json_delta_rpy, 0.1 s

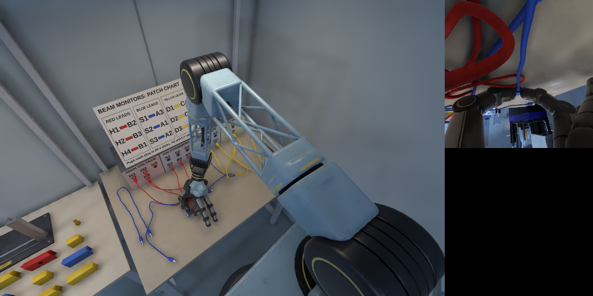R 566 74 10, -32 56 -77, -93 -32 15, 6, tips 0 -17 158, 30 126 155, 0 12 161, -30 126 155. Camera 142 217 952, 51 -42 -75, -64 -77 0

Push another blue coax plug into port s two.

{"arm": {"position": {"x": 0.2, "y": -0.3, "z": 9.2}, "grip": 0.00}}
